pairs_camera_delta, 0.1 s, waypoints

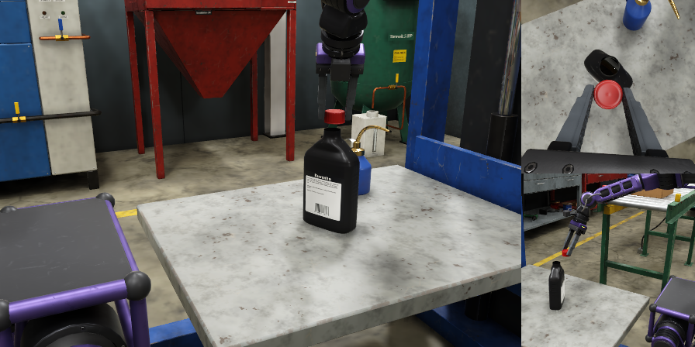R 141 -116 934, 3 71 70, 100 3 -8, 38. Camera 432, -1 -95 -31

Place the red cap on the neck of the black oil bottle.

position x=+3 y=+0 z=+3 rotation rx=+0.0 ry=-0.2 rz=-0.6 grip=-37
